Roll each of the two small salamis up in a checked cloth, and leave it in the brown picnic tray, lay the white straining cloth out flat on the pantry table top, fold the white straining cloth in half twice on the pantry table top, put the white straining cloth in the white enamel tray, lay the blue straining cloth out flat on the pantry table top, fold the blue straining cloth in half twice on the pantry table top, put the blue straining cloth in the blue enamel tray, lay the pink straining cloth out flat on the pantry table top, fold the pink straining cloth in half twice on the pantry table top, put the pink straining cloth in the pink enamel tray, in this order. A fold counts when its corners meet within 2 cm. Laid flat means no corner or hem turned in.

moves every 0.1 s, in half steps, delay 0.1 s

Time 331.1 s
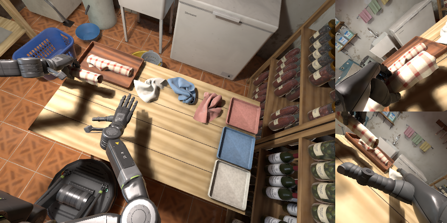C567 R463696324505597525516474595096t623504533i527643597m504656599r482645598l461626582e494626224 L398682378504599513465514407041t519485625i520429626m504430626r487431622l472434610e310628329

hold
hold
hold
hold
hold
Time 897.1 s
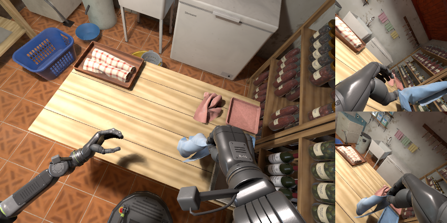C567 R537600271502598517510483598000t514541625i518551626m504549627r488547622l472549609e583608204 L466664284600496494494500400036t515478624i521428625m504427625r487427622l473425609e364672207

hold
hold
hold
hold
hold
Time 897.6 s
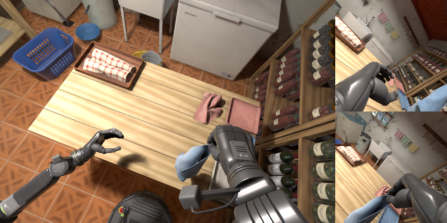C567 R538600271502598517510483598000t514541625i518551626m504549627r488547622l472549609e583608204 L466664284600496494494500400036t515478624i521428625m504427625r487427622l473425609e364672207

hold
hold
hold
hold
hold
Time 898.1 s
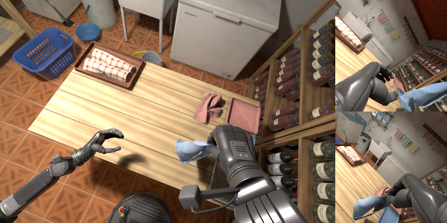C567 R538600271502598517510483598000t514541625i518551626m504549627r488547622l472549609e583608204 L467664284600496494494500400036t515478624i521428625m504427625r487427622l473425609e364672207

hold
hold
hold
hold
hold
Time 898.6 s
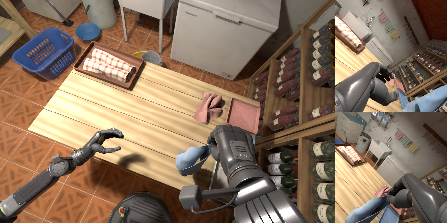C567 R538600271502598517510483598000t514541625i518551626m504549627r488547622l472549609e583608204 L467664285600496494494500400036t515478624i521428625m504427625r487427622l473425609e364672207

hold
hold
hold
hold
hold
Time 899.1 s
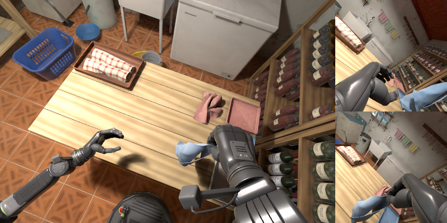C567 R538600271502598517510483598000t514541625i518551626m504549627r488547622l472549609e583608204 L467664284600496494494500400036t515478624i521428625m504427625r487427622l473425609e364672207

hold
hold
hold
hold
hold
